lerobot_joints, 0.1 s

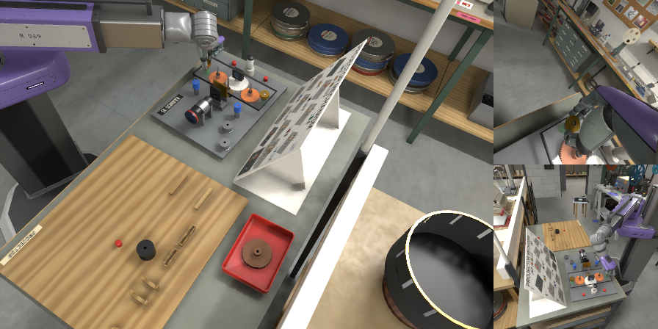R joints -61 87 122 36 -80 -84, 249 588 64, 1 0 -100, -77 64 -1, 26, tips 15 26 122, 23 67 123, 6 67 123, -9 31 78, -18 32 70. Torso joints 662. Base. Camera 1033 111 842, -42 37 -83, 59 80 6
{"j1.pos": -60.9, "j2.pos": 86.6, "j3.pos": 122.1, "j4.pos": 36.4, "j5.pos": -80.3, "j6.pos": -83.8, "grip.pos": 27, "thumb_x.pos": 15.0, "thumb_y.pos": 26.5, "thumb_z.pos": 122.0, "index_x.pos": 23.4, "index_y.pos": 66.7, "index_z.pos": 123.2, "middle_x.pos": 6.2, "middle_y.pos": 67.3, "middle_z.pos": 122.9, "ring_x.pos": -8.9, "ring_y.pos": 31.2, "ring_z.pos": 78.3, "little_x.pos": -18.1, "little_y.pos": 32.2, "little_z.pos": 69.9, "t1.pos": 661.6, "forward.pos": 0.0, "left.pos": 0.0, "turn_left.pos": 0.0}

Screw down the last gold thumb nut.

{"j1.pos": -60.8, "j2.pos": 86.6, "j3.pos": 129.2, "j4.pos": 37.0, "j5.pos": -82.3, "j6.pos": -85.8, "grip.pos": 9, "thumb_x.pos": 16.0, "thumb_y.pos": 35.9, "thumb_z.pos": 119.0, "index_x.pos": 22.9, "index_y.pos": 60.2, "index_z.pos": 121.7, "middle_x.pos": 6.2, "middle_y.pos": 63.5, "middle_z.pos": 121.4, "ring_x.pos": -8.9, "ring_y.pos": 30.7, "ring_z.pos": 75.8, "little_x.pos": -17.4, "little_y.pos": 31.9, "little_z.pos": 68.8, "t1.pos": 661.6, "forward.pos": 0.0, "left.pos": 0.1, "turn_left.pos": 0.0}
